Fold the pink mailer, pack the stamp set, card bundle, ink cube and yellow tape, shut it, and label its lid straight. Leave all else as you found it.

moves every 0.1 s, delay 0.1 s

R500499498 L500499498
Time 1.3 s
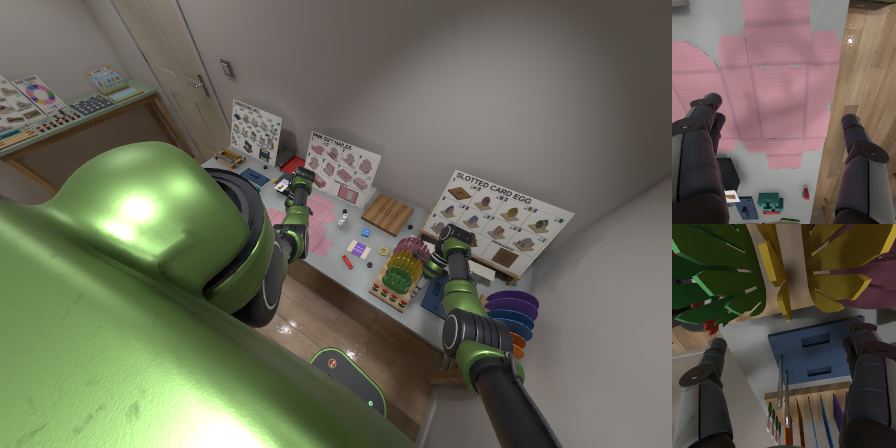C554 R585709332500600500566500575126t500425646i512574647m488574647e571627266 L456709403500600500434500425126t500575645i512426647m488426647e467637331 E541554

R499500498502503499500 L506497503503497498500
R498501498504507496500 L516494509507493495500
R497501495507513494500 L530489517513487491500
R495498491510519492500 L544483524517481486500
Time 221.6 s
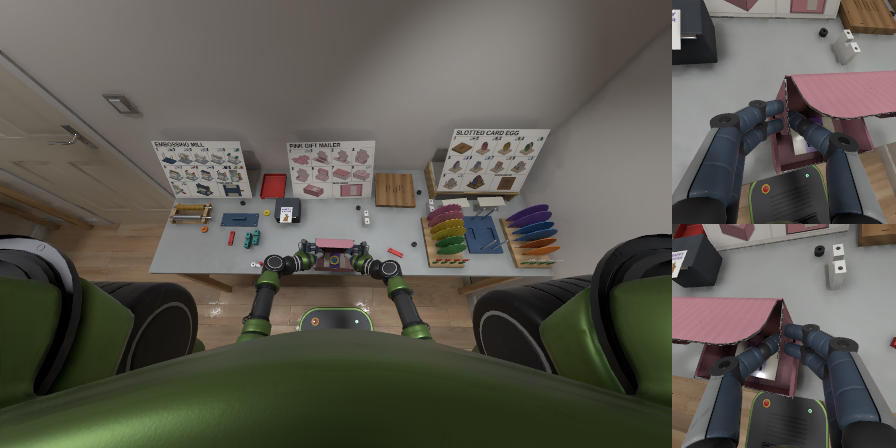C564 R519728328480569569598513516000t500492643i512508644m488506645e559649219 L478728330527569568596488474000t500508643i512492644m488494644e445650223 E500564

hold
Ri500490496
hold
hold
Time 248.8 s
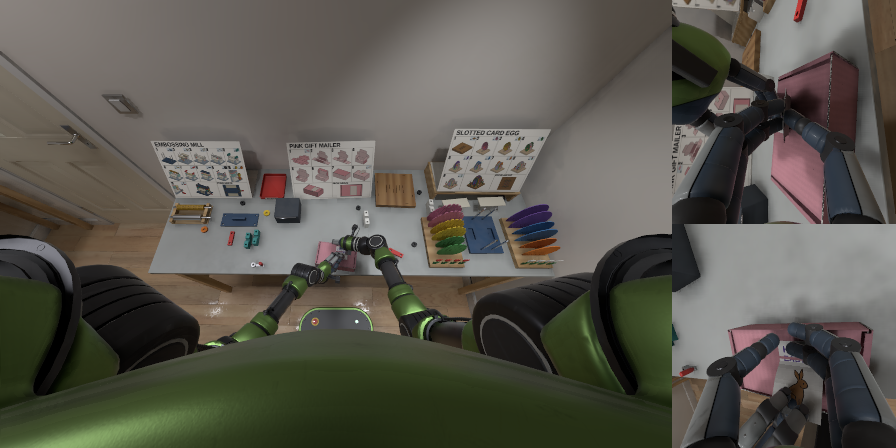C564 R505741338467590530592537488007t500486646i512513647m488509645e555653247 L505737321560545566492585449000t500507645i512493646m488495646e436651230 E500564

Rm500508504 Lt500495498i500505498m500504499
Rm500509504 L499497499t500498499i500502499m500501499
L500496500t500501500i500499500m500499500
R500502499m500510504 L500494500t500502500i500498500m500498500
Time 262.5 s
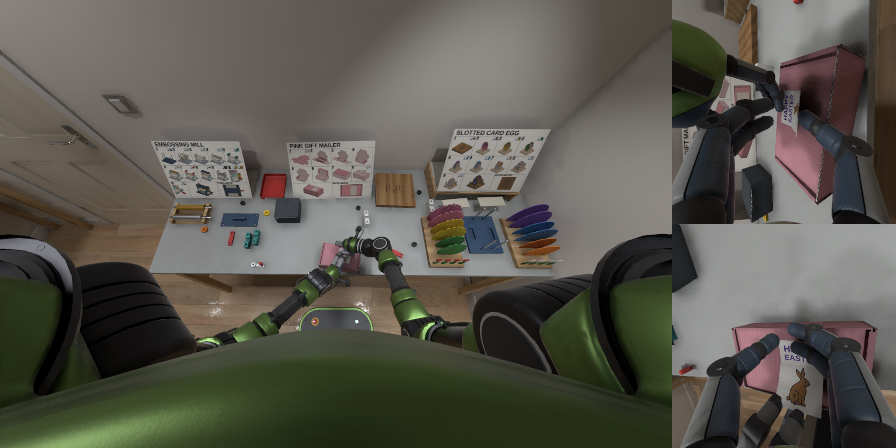C564 R509740336468590530592537487010t500486646i512513647m488514647e556653243 L508735318544550574490585449028t500524645i512479647m488479646e432651232 E500564

R501501499m500512504
R501498499
R501495499m500511504 L500499499
R501492499m500510503
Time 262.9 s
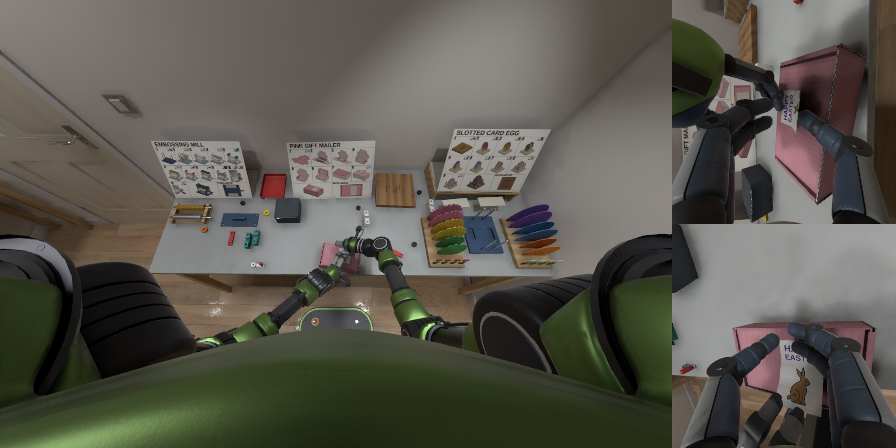C564 R509739336468590530592537487011t500486646i512513647m488516648e556653243 L508736318544550574490585448028t500524645i512479647m488479646e432651232 E500564

R501491498499500500500m500507502
R500493494496499501500
R499496490491497501500m500493498
R498499486488496502500m500490497
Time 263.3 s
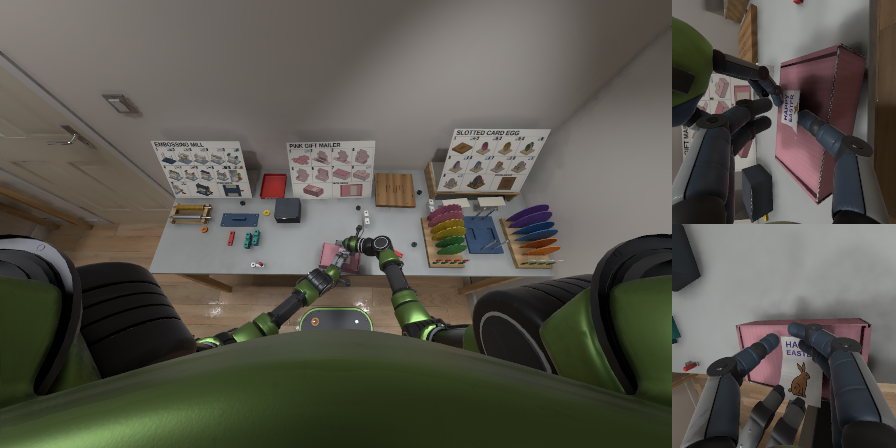C564 R509737335467590528592537486015t500486646i512513647m488524650e556653241 L508735318544550574490585448028t500524645i512479647m488479646e432651231 E500564

R497502484486495502500m500491497
R497504485488495502500m500495498
R497506488490496501500
R498507493
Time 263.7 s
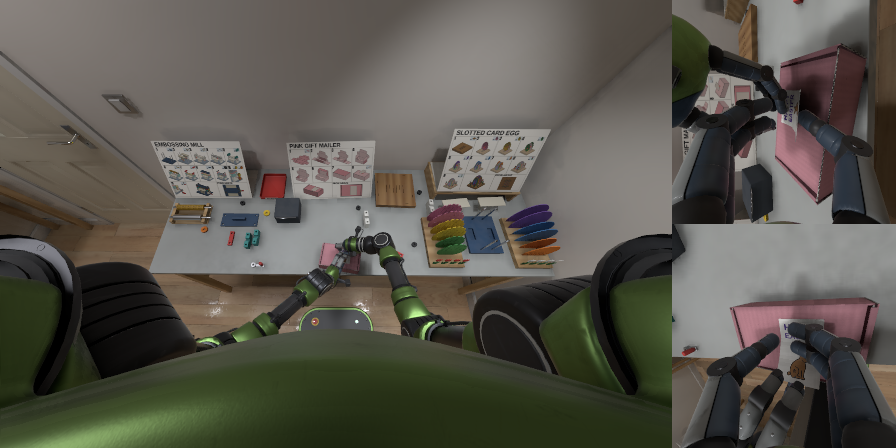C564 R508738330464592513592537486010t500486646i512513647m488514647e556653244 L508735318544550574490585448028t500524645i512479647m488479646e432651231 E500564

R499508496
R500507499
R500506500m500499500
R500504500
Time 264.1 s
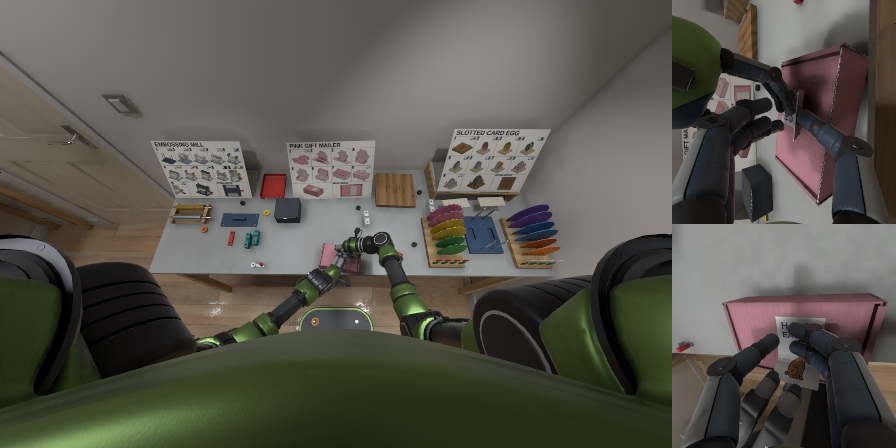C564 R508740329464593509592537486009t500486646i512513647m488512646e555653246 L508735318544550574490585448028t500524645i512479647m488479646e432651231 E500564

hold
Rm500502501
Rm500503501
Rm500504501
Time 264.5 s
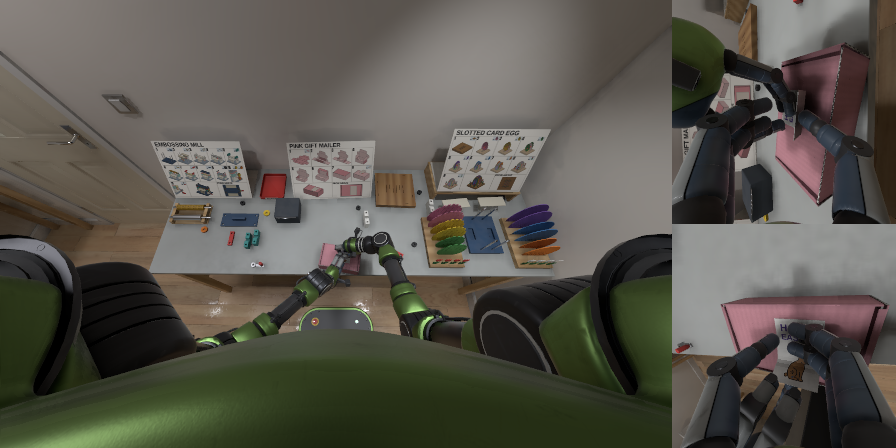C564 R508741329464593509592537485008t500486646i512513647m488510646e555653247 L508735318544550574490585448028t500525645i512479647m488479646e432651231 E500564

hold
R500502499m500505502
R500503499
R500504499m500505502 Lt500499500
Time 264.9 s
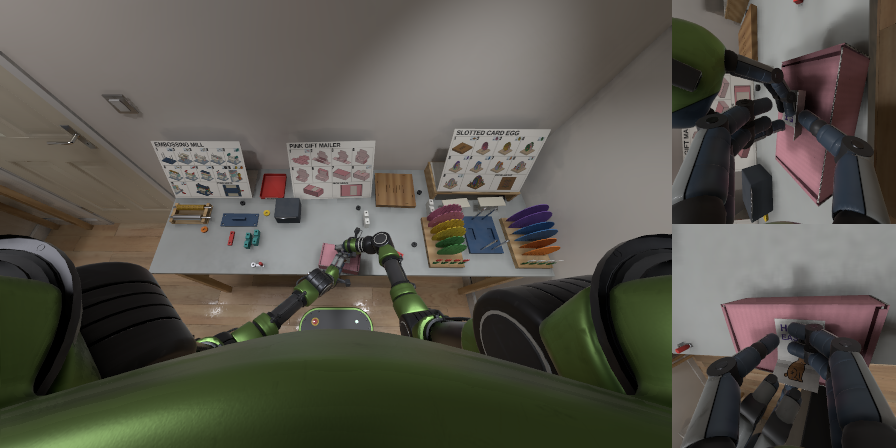C564 R508741329464593509592537485008t500486646i512512646m488510645e555653247 L508735318544550574490585448029t500525646i512479647m488479646e432651231 E500564

R501505498m500506502
Rm500507503 Lt500498500
R500505498
Rm500509504
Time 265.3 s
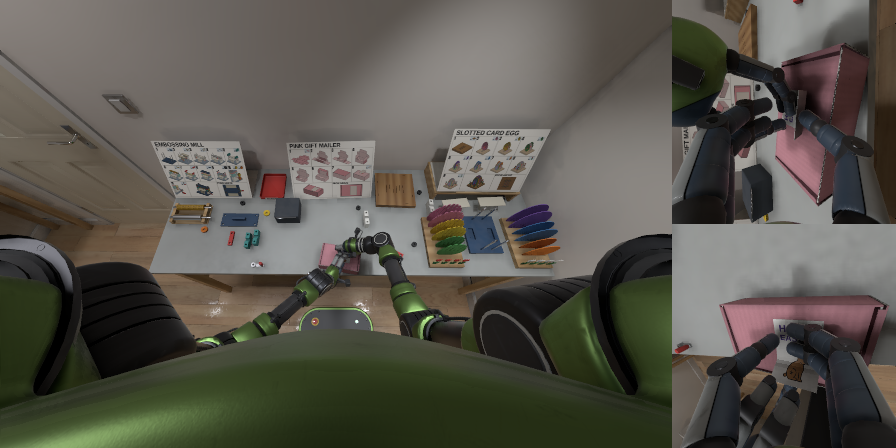C564 R508741329464593509592537485007t500486646i512511646m488509645e555653248 L508735318544550574490585449029t500525646i512479647m488479646e432651232 E500564

Ri500503502 Lt500497499
Ri500504502m500511504
Ri500505502m500511504
hold
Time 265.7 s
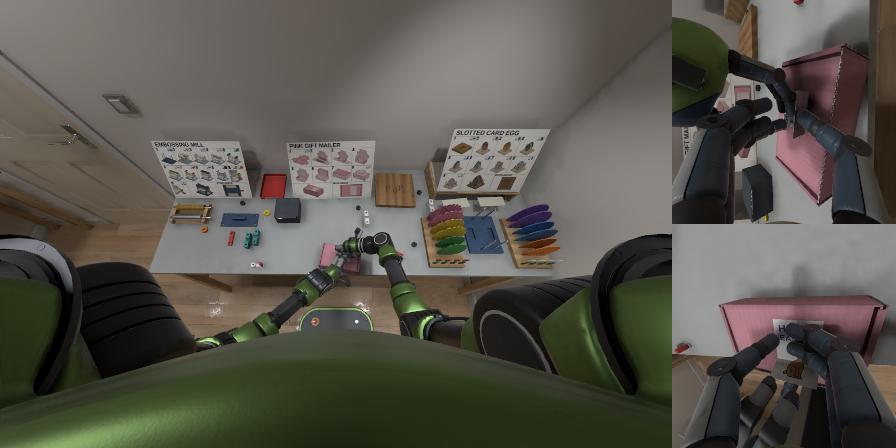C564 R508741330464593509592537485006t500486646i512510645m488510645e555653248 L508735318544550574490585449027t500523645i512479647m488479646e432651232 E500564

Ri500506503m500512505 L500500500
R500504499
Ri500506503m500513505
Ri500507503 L500500498
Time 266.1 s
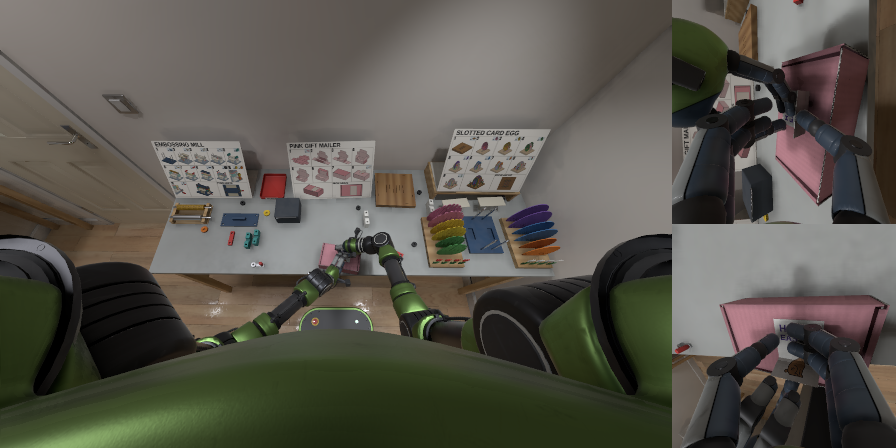C564 R508741330464593509592537485007t500486646i512511646m488510646e555653248 L508735318544550574490585449026t500523645i512479647m488479646e432651232 E500564

Rm500514504 L499500496
L499500494
Ri500508503 L499500493
Rm500515504 L499501493
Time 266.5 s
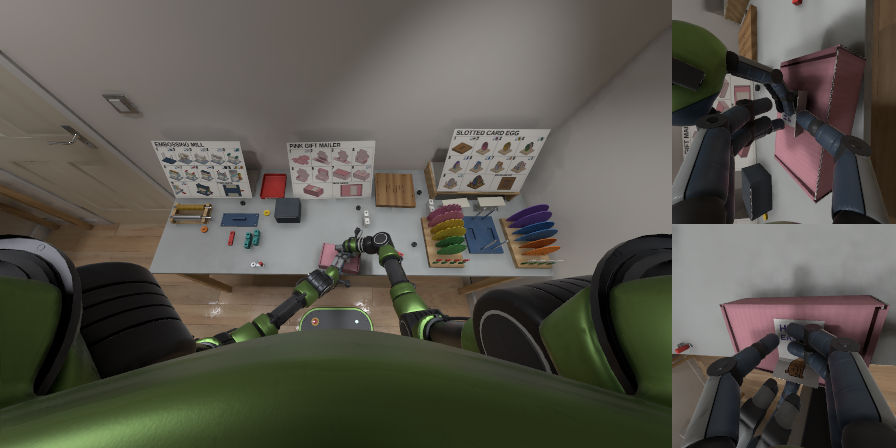C564 R508741330464593509592537485007t500486646i512511646m488511646e555653248 L508735317544550574490585449026t500523645i512479647m488479646e431651232 E500564

L499501493
Ri500508503m500515504 L499501493
Ri500509503m500516504 L499500493
L499500493
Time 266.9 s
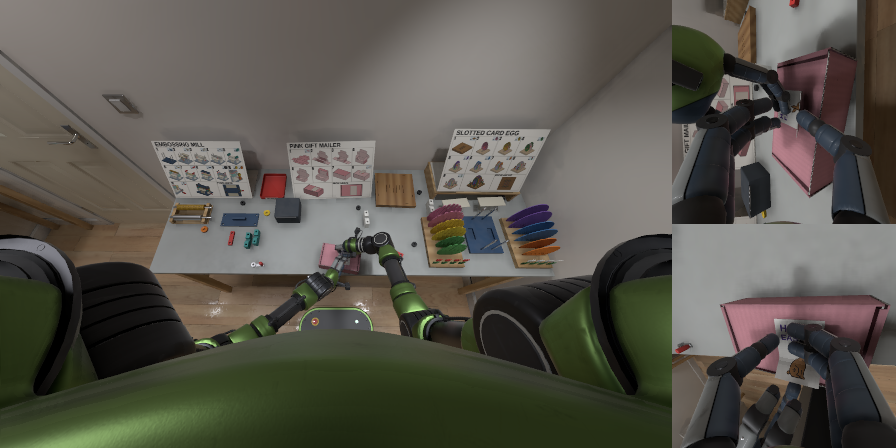C564 R508741330464593509592537485008t500486646i512511646m488511646e555653248 L507736315544550574490585449026t500523645i512479647m488479646e430651231 E500564

L499499493
L499499493
Ri500509504m500516505 L500500493
L500500495
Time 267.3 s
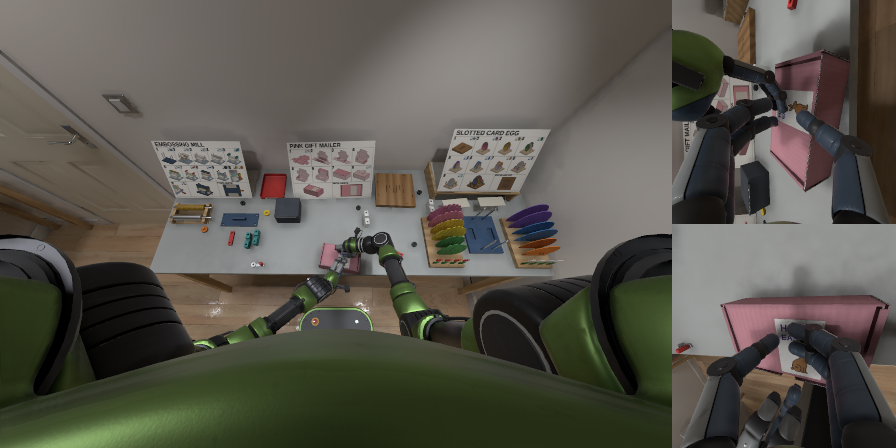C564 R508741330464593509592537485008t500486646i512512646m488512646e555653248 L507735313544550574490585449026t500522645i512479647m488479646e429650230 E500564

Ri500510504
hold
Rm500516504
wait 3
Rm500517505
L501500501
Ri500511504
Ri500511503
hold
hold
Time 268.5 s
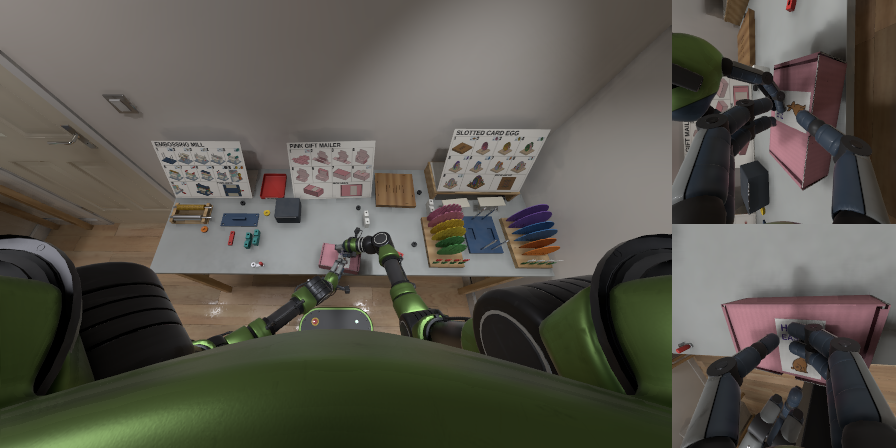C564 R508741330464593509592537485009t500486646i512512647m488512647e555653248 L507736312544550574490585449026t500522645i512479647m488479646e428650230 E500564

R501505499 L499502493499498502500i500501500m500501500
R502504499500500500500 L499503485498496503500t500496499i500503499m500503499
R502502499m500517504 L498506478497493505500t500496500i500505500m500505500
R502499499 L499510477496491506500
R502497499 L501517480495489508500t500497501i500504501m500504501
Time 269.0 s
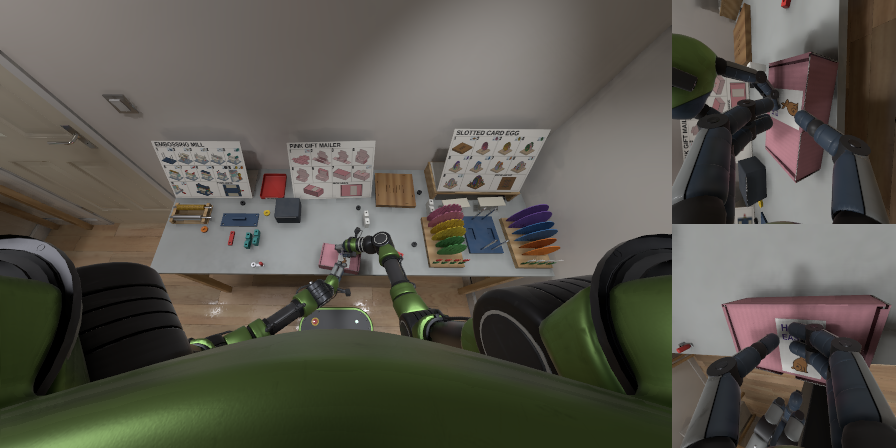C564 R508741330463593509591538485010t500486646i512513647m488513647e555653248 L507736308540553575489584447021t500520645i512481646m488481646e426650231 E500564

R502495499 L503524484495488509500t500496500i500505500m500504500
R502493499i500505502m500511503 L503526490496490507500t500496500m500504500
R502492498i500502501m500507502 L501526495497493505500t500498499m500503499
R501492498i500494498m500502501 L500524500t500495498i500504498m500505498
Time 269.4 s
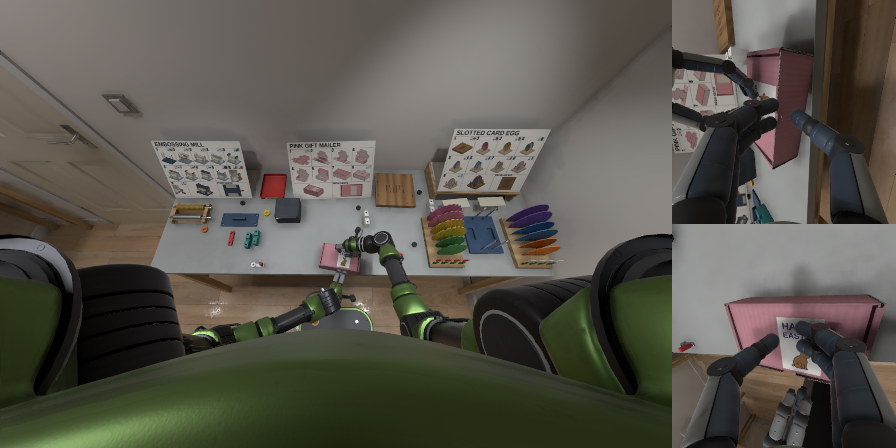C564 R508739329464593509592537485019t500486646i512521649m488523649e555653246 L507743302525559576489580441012t500516645i512487647m488486647e429651236 E500564

R500493498i500492497m500493498 L501521504t500499500i500501500m500501500
R499495499i500493498m500488497 L501515508t500497499i500503499m500502499
Ri500496499m500489497 L501509511t500495499i500504499m500504499
Rm500493498 L502504513t500501501i500498501m500499501
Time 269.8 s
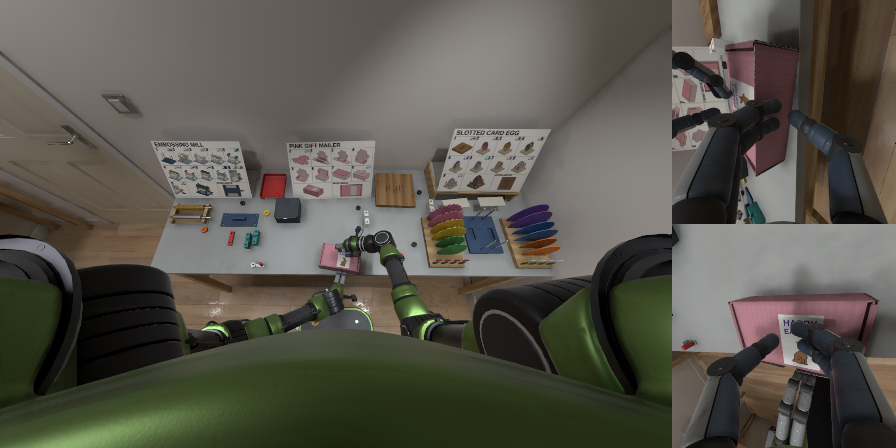C564 R508737329464593509592537485014t500486646i512515647m488520649e555653245 L507751303522561576489579440007t500513644i512489646m488489646e434652239 E500564

L502502513
Rm500498499 L502501513
L502500513
L502500511
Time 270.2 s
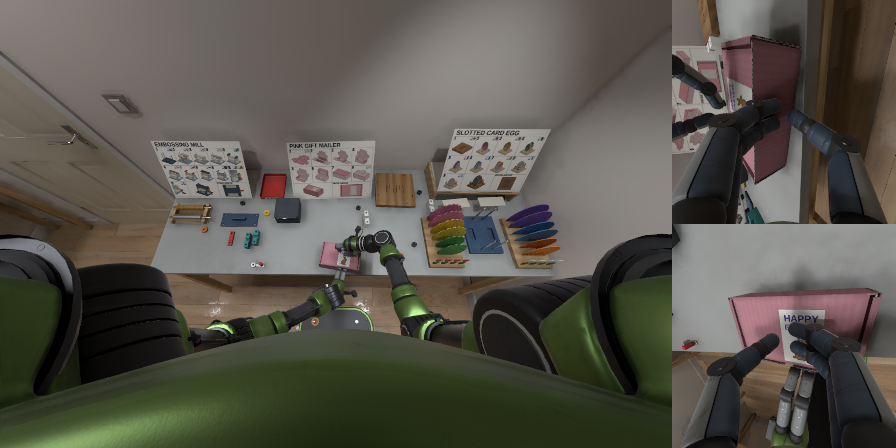C564 R508737329464593509592537485010t500486646i512513647m488513647e555653245 L507752308522561576489579440008t500513645i512488647m488489646e437653240 E500564

L502499508m500499500
hold
hold
L500500500
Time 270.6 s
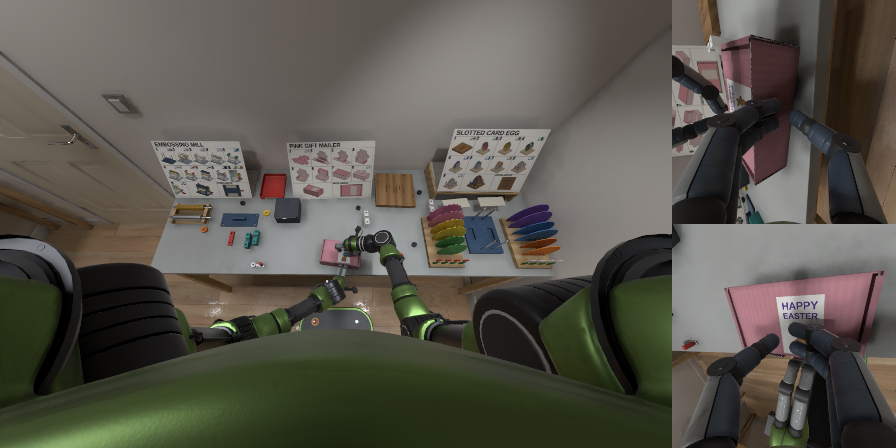C564 R508737329464593509592537485010t500486646i512513647m488513646e555653245 L508752311522561576489579439009t500514645i512487647m488488646e439653241 E500564

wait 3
Lm500499500
hold
L499499498m500498501
hold
hold
L500500499m500499500
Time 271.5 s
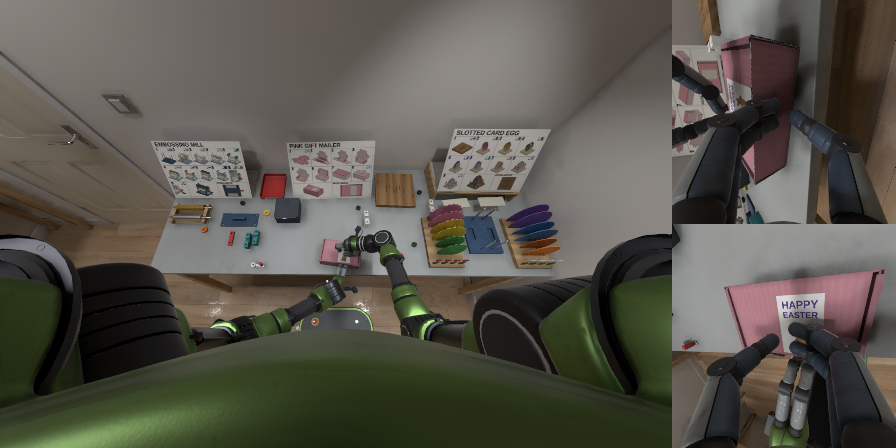C564 R508737329464593509592537485010t500486646i512513647m488513646e555653245 L508752311522561576489579439009t500514645i512487647m488487647e439653241 E500564

Lm500501500
hold
R500500500
R502501507500500499500
R503503514501500497500
R504505517
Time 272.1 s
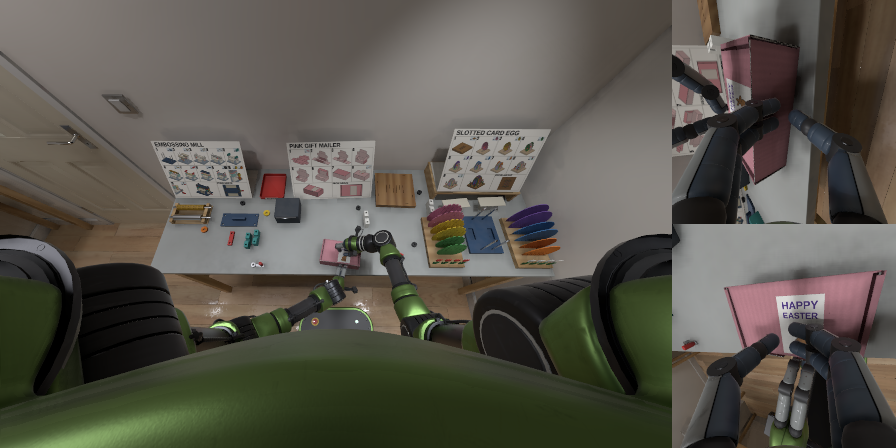C564 R508737330464593509592537485010t500486646i512513647m488513646e555653245 L508752311522561576489579440009t500514645i512487647m488488647e439653241 E500564

R503507515501500497500
R502509510
R501510504
R500509498 L500499499
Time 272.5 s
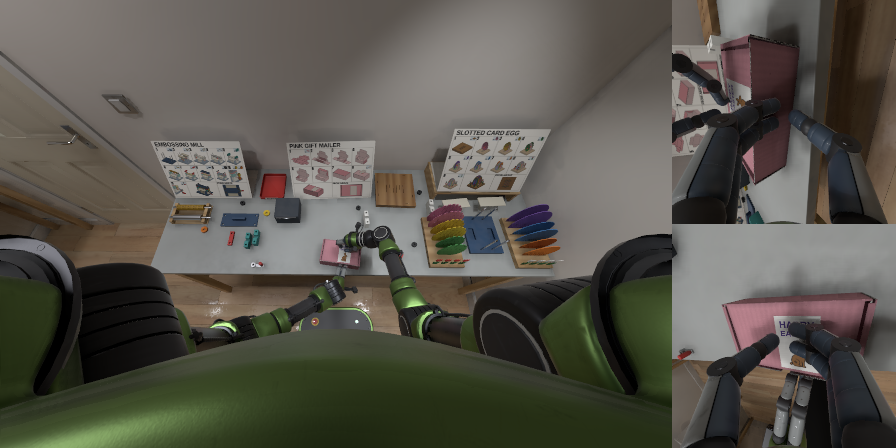C564 R510739335467594510593535486010t500486646i512513647m488513646e555653251 L508752311522561576489579439009t500514645i512487647m488488647e439653241 E500564

R500506494
R498503490
R497503484
R496503478
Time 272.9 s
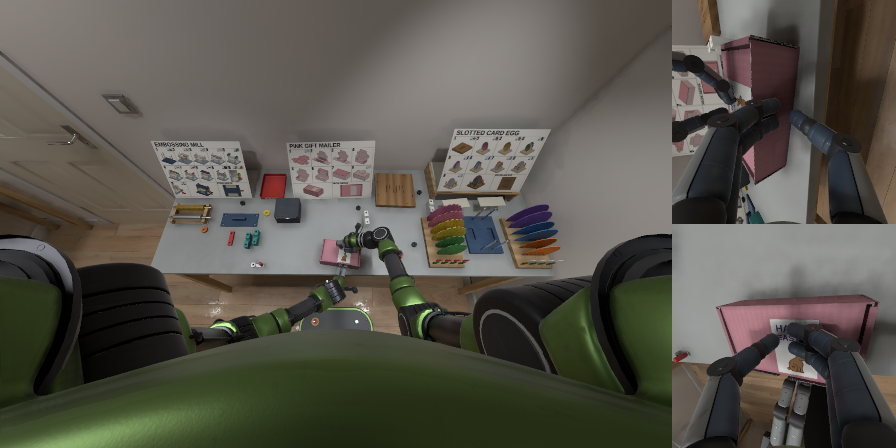C564 R510741334467594510593534486008t500486646i512511646m488511646e554653251 L508752311522561576489579440009t500514645i512487647m488488647e439653241 E500564

R496503473m500502501
R496503471i500503501m500503502
R497502473i500504501m500504502
R498500481
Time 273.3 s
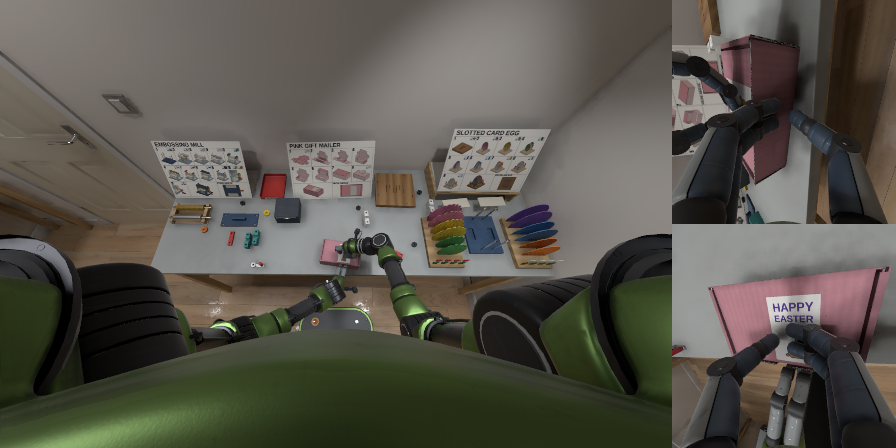C564 R508742328467594510593534486007t500486646i512510646m488510645e555653245 L508752311522561576489579439009t500514645i512487647m488488647e439653241 E500564

R499497489i500505502m500505502
R499492495m500505502
R500488498
Ri500501500m500501500
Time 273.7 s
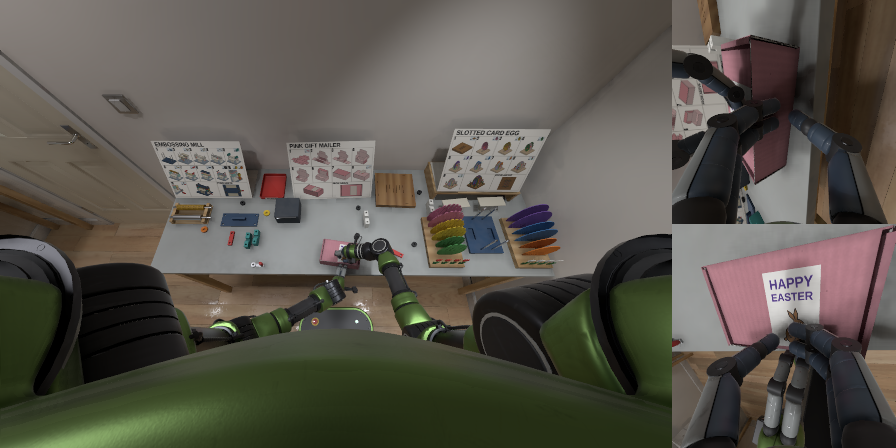C564 R508741323467594510593534486010t500486646i512514647m488513647e556653240 L508752311522561576489579440009t500514645i512487647m488488647e439653241 E500564

R501494499i500498499m500499499
Rm500498499
hold
R500499499
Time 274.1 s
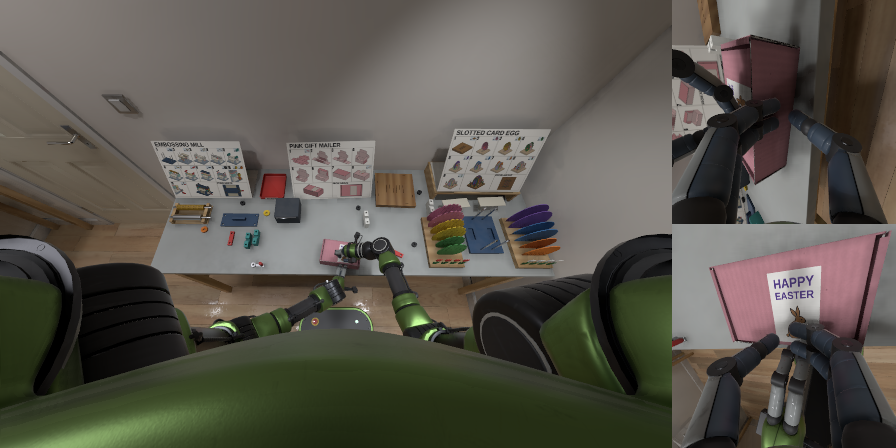C564 R508738323467594510593534486010t500486646i512513647m488513647e556653239 L508752311522561576489579439009t500514645i512487647m488488647e439653241 E500564

hold
R498499505
R496499517
R494499529
R493500536
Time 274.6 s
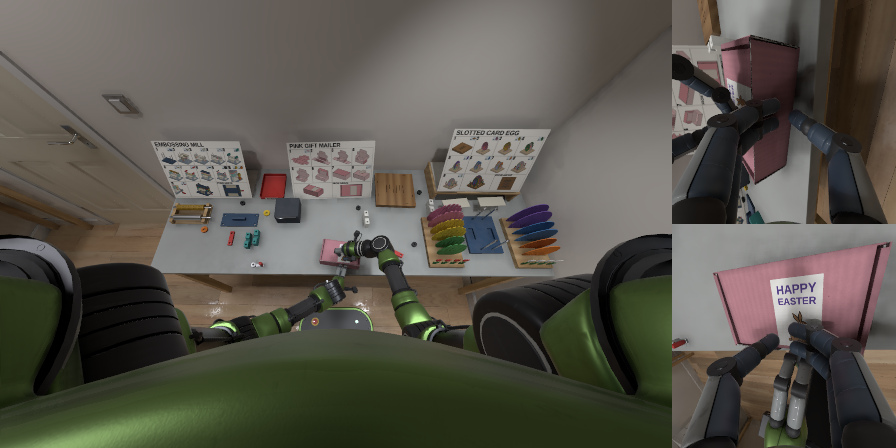C564 R508738326467594510593534486010t500486646i512513647m488513647e556653241 L508752311522561576489579440009t500514645i512487647m488488647e439653241 E500564

R494502531
R495505520
R497507508
R497508501 Lm500499500
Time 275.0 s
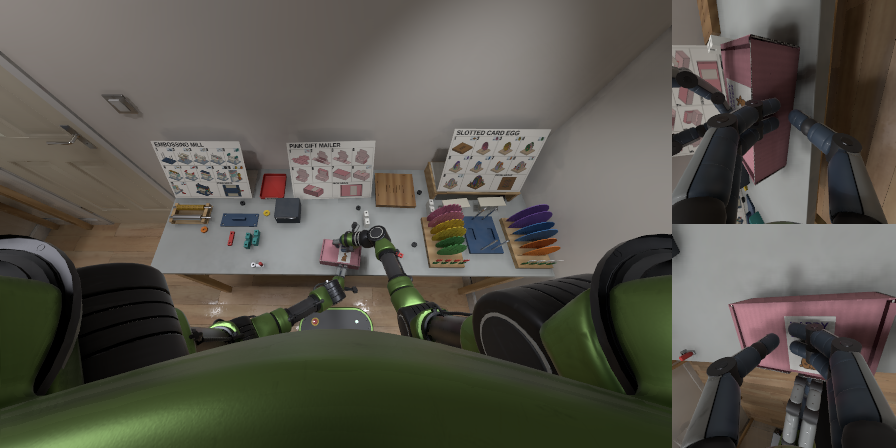C564 R506739335467594510593534486010t500486646i512513647m488513647e554653251 L508752311522561576489579439009t500514645i512487647m488488647e439653240 E500564

R498507496
R498505492
R498504486
R497504480
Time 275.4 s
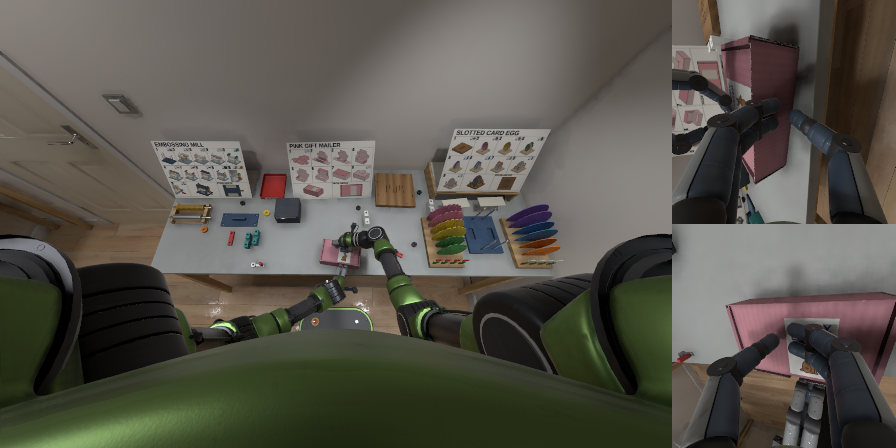C564 R505741335467594510593534486008t500486646i512511646m488511646e554653253 L508752311522561576489579440009t500514645i512487647m488487647e439653241 E500564

R496503475i500502501
R496503472m500504502
R497502474i500504502
R497501479m500505502
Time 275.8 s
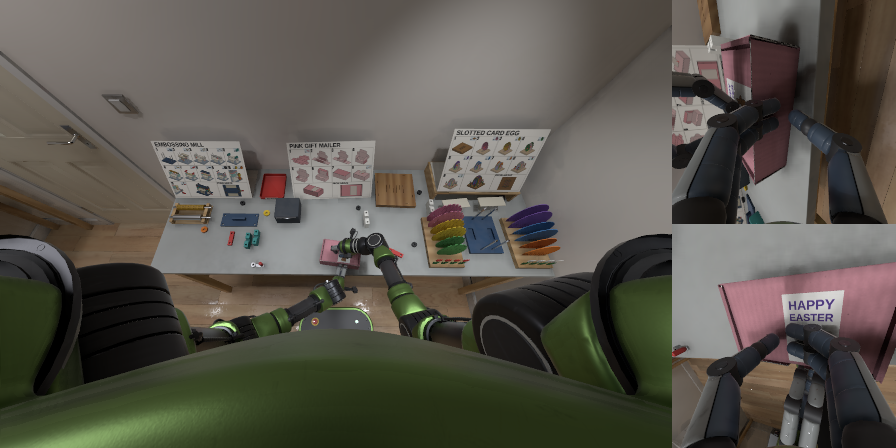C564 R504742328467594510593534486007t500486646i512510645m488510645e555653247 L508752311522561576489579439009t500514645i512487647m488487647e439653241 E500564

R498498485m500506502
R499491491i500504502m500506502
R502488497i500504502m500505502
R506488503i500501500m500501501
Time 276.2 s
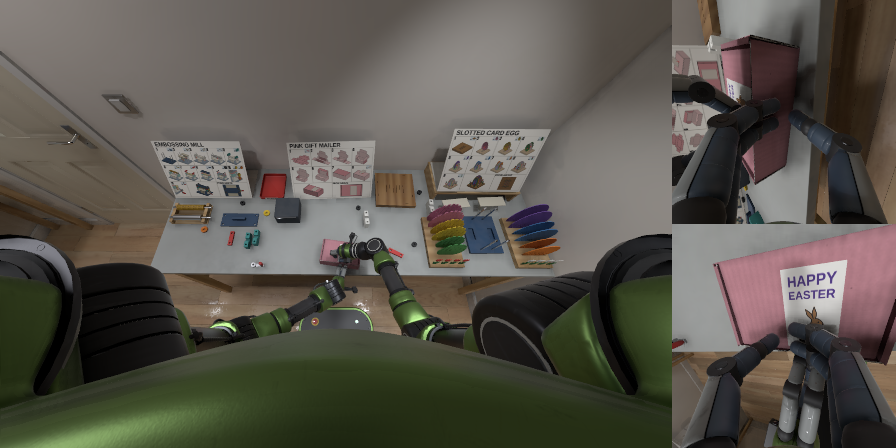C564 R503740323467594510593534486011t500486646i512514647m488515647e556653242 L508752311522561576489579439009t500514645i512487647m488487647e439653241 E500564

R515492513i500499499m500498499
R526495524i500498499m500497499
R530498529
R527501525
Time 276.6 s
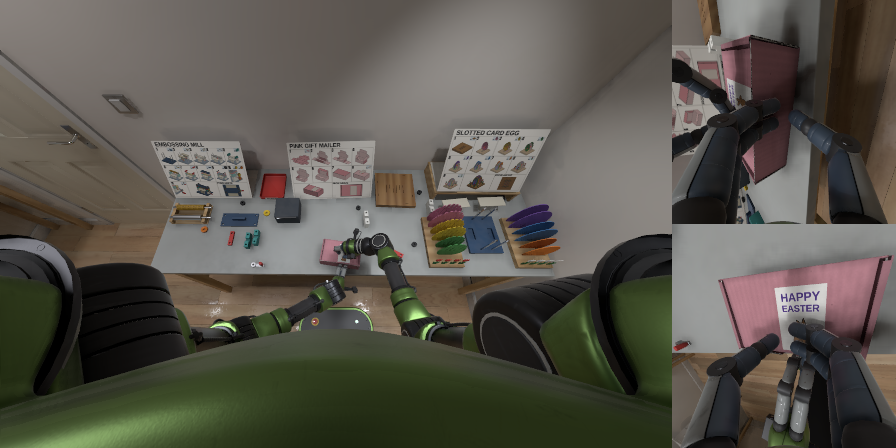C564 R509738329467594510593535486010t500486646i512513647m488514647e556653243 L508752311522561576489579440009t500514645i512487647m488487647e439653241 E500564

R518504517
R510509508
R504510502
R501509497
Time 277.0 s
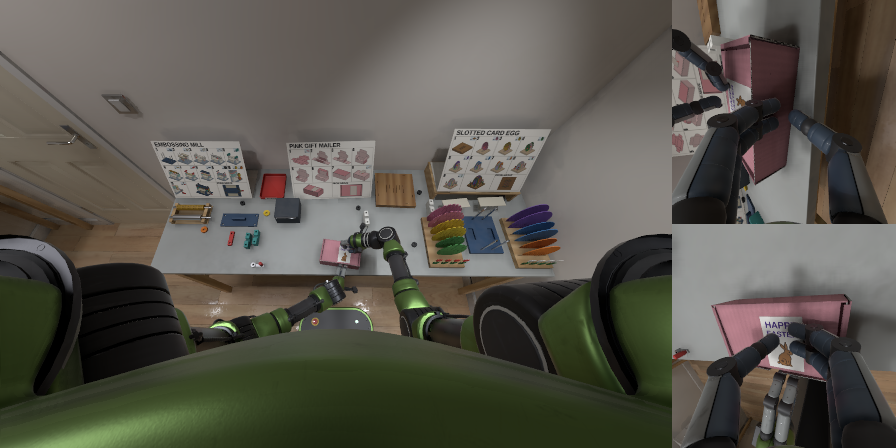C564 R514740334467594510593535486009t500486646i512513647m488513647e555653249 L508752311522561576489579439009t500514645i512487647m488487647e439653241 E500564

R499505494
R498504488
R497503482
R496502476i500502501
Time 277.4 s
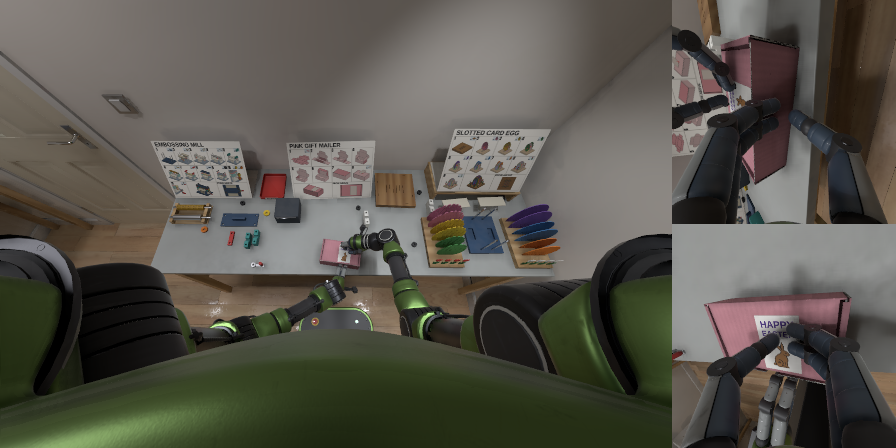C564 R514741332467594510593534486007t500486646i512511646m488510646e555653249 L508752311522561576489579439009t500514645i512487647m488487647e439653241 E500564

R496502472i500503501m500503501
R495502472m500504502
R496501477i500504502
R497499484m500505502
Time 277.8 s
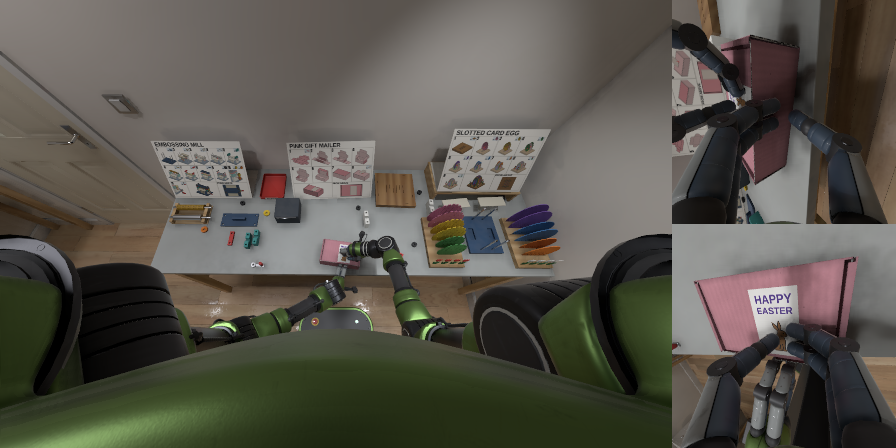C564 R513742325467594510593534486007t500486646i512511646m488510646e556653242 L508752311522561576489579440009t500514645i512487647m488487647e439653241 E500564

R499495491i500504502m500505502
R499490495i500504501m500505501
R500488497
R500490499i500499500m500499500
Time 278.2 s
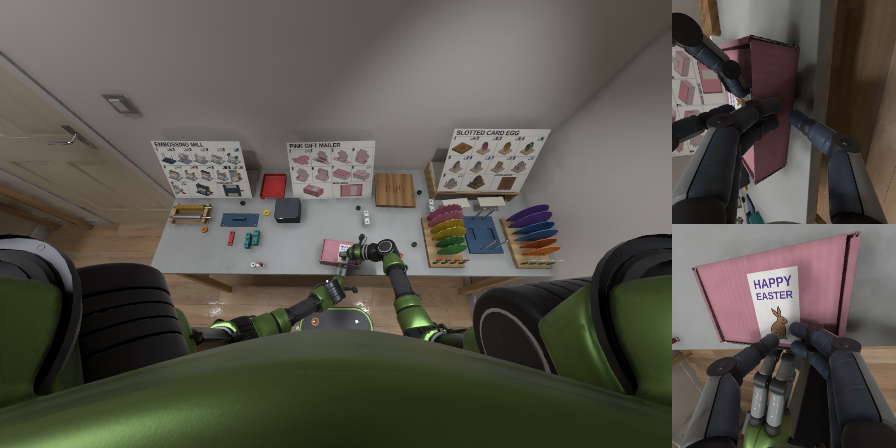C564 R513740322467594510593534486011t500486646i512515648m488515647e556653238 L508752311522561576489579439009t500514645i512487647m488487647e439653241 E500564

Ri500498499m500498499
Rm500497499
hold
hold
R504490498t500495500i500504500m500504500 L498492491
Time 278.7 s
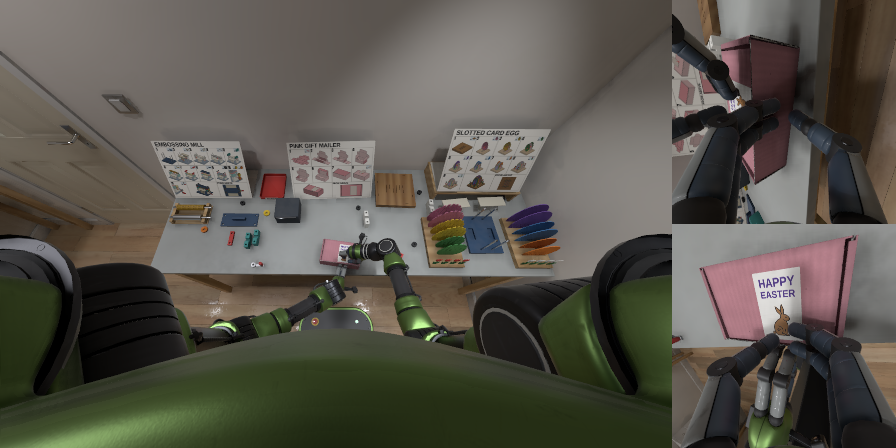C564 R513738322467594510593534486010t500486646i512513647m488513647e556653237 L508752311522561576489579439009t500514645i512487647m488487647e439653241 E500564

R508480498t500496500 L495484483t500504500i500496500m500496500
R515471497t500491500i500509500m500510500 L490473479500501500500
R521467496t500497500i500504500m500504500 L482466480500503500500t500504500i500496500m500496500
R529465493t500490500i500510500m500510500 L467460485500508500500t500507500i500493500m500493500
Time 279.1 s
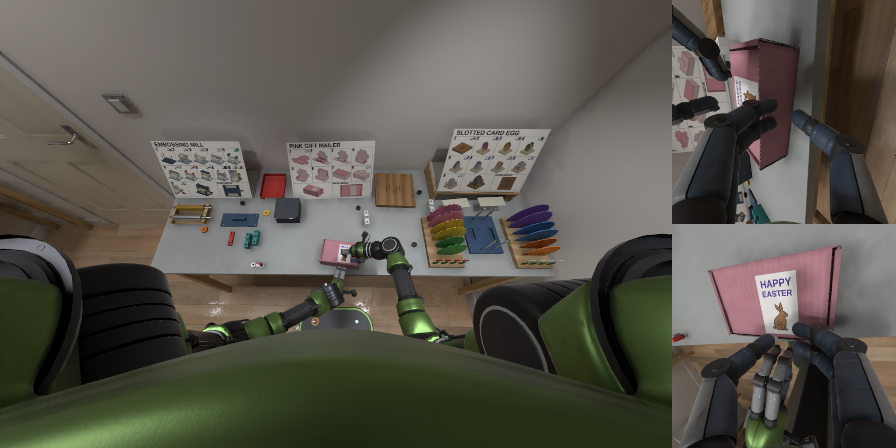C564 R516732321467594510593534486022t500480646i512519647m488519647e556652234 L506746306522561576489579439015t500517645i512484647m488484647e434652238 E500564

R537465491t500497500i500504500m500503500 L452458490500513500500t500504500i500496500m500496500
R545466489t500489500i500511500m500510500 L444463496500517500500t500511500i500489500m500489500
R550469487t500497500i500503500m500503500 L443470500501519500500t500504500i500496500m500496500
R547475487t500490500i500510500m500510500 L448477503501519500500t500510500i500490500m500490500
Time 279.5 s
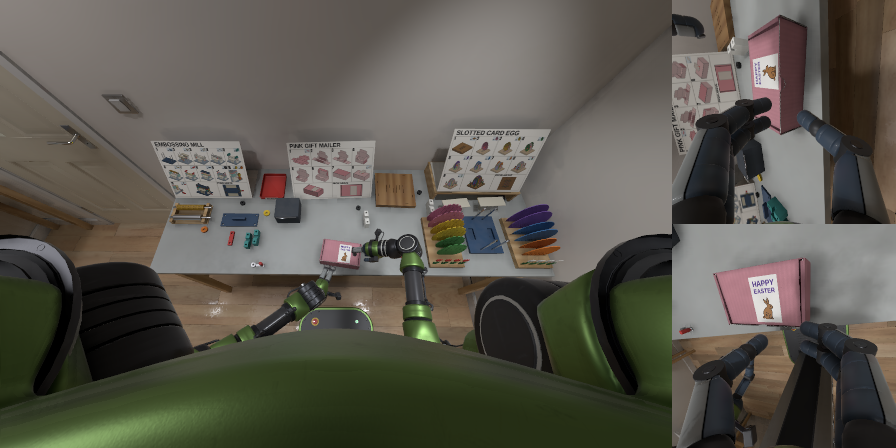C564 R529720319467594511593535486039t500471646i512528647m488527647e554652228 L492734303533562571480578441032t500525645i512476647m488476647e421648225 E500564

R542480489t500484500i500516500m500516500 L452482504501518500500t500515500i500484500m500484500
R535484492t500494500i500506500m500506500 L458485504501516500500t500506500i500493500m500493500
R529486494t500491500i500509500m500509500 L464489504501514500500t500509500i500490500m500490500
R521490496t500487500i500514500m500514500 L473493503501511500500t500514500i500486500m500486500
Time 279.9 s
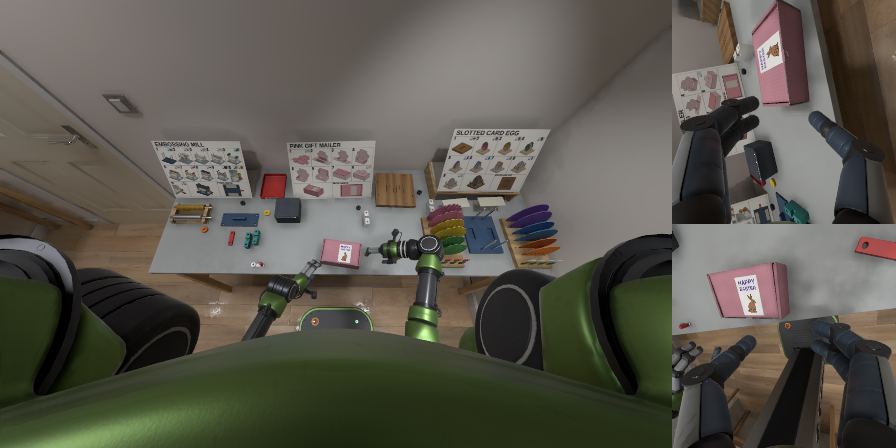C564 R542714316467594511593535486061t500460646i512538647m488538647e550651227 L476728305547562563469578446054t500536645i512465647m488465647e430643206 E500564

R512494498t500485500i500516500m500516500 L483497501501507500500t500519500i500481500m500482500
R505497499t500490499
Li500493499
Lt500502500
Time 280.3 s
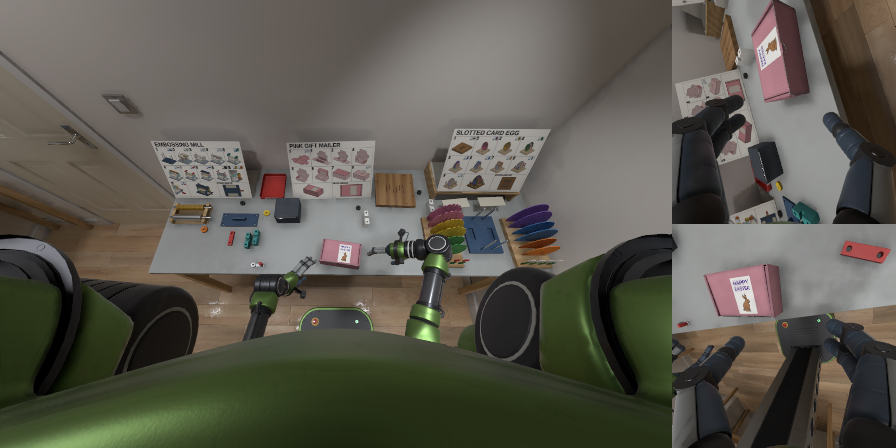C564 R546712315467594510593534486090t500446646i512553647m488553647e548651228 L471727305552561560465579449089t500554646i512447647m488448647e441643202 E500564

Rt500499500
hold
hold
hold
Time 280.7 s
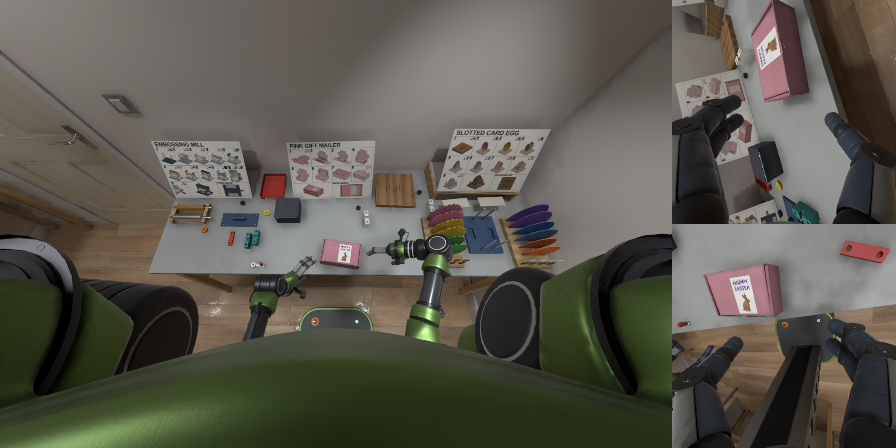C564 R546712315467594510593534486092t500445645i512554647m488554647e548651228 L471727305552561560465579450092t500555646i512446646m488447647e441643203 E500564

hold
L500499500
hold
hold
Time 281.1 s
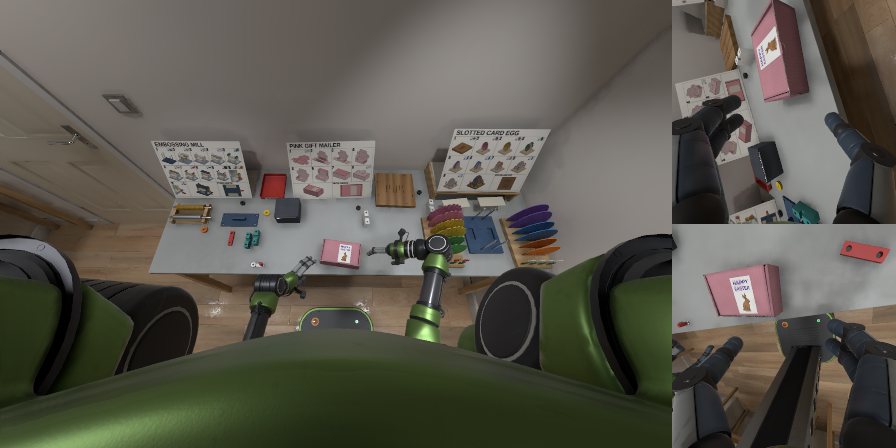C564 R546712315467594510593534486092t500444645i512554647m488554647e548651228 L471727305552561560465579450092t500555646i512446646m488447647e441643202 E500564

done
